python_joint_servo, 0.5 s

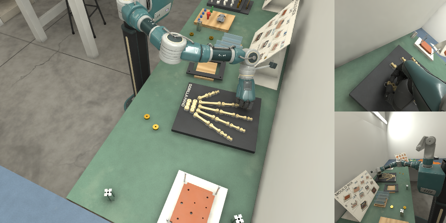R joints 89 20 -102 65 57 -85 110, 709 -127 25, 7 5 -100, 53 -85 0, 0, tips 18 35 106, 19 56 107, 7 44 67, -10 41 60, -22 40 54. Torso joints 650. Base. Camera 844 -867 877, -38 47 -80, 79 62 -1
arm.servo_j([1.553, 0.347, -1.772, 1.135, 0.995, -1.480, 1.927])
arm.gripper.move(0.000)
arm.move_thumb(0.018, 0.035, 0.106)
arm.move_index(0.019, 0.056, 0.107)
arm.move_middle(0.007, 0.044, 0.067)
arm.move_ring(-0.010, 0.041, 0.060)
arm.move_little(-0.022, 0.040, 0.054)
torso.move(0.650)
base.move(0.000, 0.000, 0.000)

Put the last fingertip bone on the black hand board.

arm.servo_j([1.550, 0.347, -1.773, 1.136, 0.993, -1.478, 1.929])
arm.move_thumb(0.018, 0.037, 0.106)
arm.move_index(0.020, 0.053, 0.107)
arm.move_middle(0.007, 0.044, 0.068)
arm.move_ring(-0.010, 0.041, 0.059)
arm.move_little(-0.021, 0.040, 0.054)
